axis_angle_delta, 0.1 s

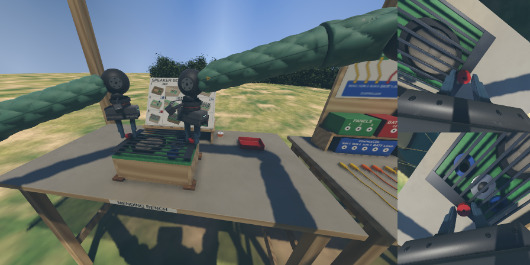R 614 65 151, 0 0 -100, 58 81 0, 34. L 636 338 152, 0 0 -100, -23 97 0, 36. Camera 153 10 397, 90 6 -42, 7 -100 0

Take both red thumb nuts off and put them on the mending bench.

right position: 0.0 0.0 0.0; rotation: -0.18 -0.06 0.98 0.2; gripper: 1.8
left position: 0.0 0.0 0.0; rotation: -0.02 0.06 1.00 0.1; gripper: 1.5
